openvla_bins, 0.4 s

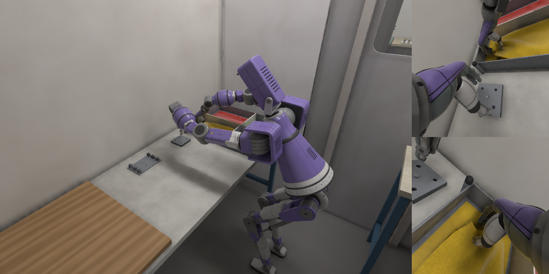R -43 -79 1906, 17 88 44, -85 -10 52, 37, tips 15 22 124, 21 74 125, 4 74 125, -13 74 122. L -162 -47 1720, 2 90 43, -2 44 -90, 70, tips 15 -4 125, 21 -89 125, 4 -89 125, -13 -90 122. Base. Camera 1760, -2 -85 -52

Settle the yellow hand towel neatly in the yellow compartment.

131 131 128 112 143 103 93 128 130 128 128 125 128 128 125 128 128 125 128 128 128 128 128 128 128 186 128 128 128 128 128 128 128 128 128 128 128 128 128 128 128
